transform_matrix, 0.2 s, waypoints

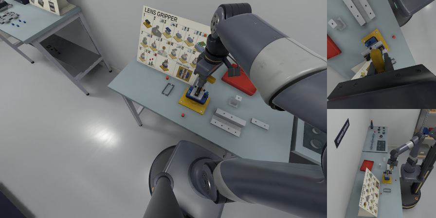R 344 205 217, 0 0 -100, -96 27 0, 17. Base. Head 30 64. Camera -6 185 611, 38 22 -90, 50 -87 0
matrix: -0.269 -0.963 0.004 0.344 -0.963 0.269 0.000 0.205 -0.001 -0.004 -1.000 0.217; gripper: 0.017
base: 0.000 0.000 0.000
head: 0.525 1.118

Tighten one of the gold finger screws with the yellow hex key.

matrix: -0.201 -0.980 0.008 0.343 -0.980 0.201 -0.001 0.205 0.000 -0.008 -1.000 0.220; gripper: 0.000
head: 0.523 1.117
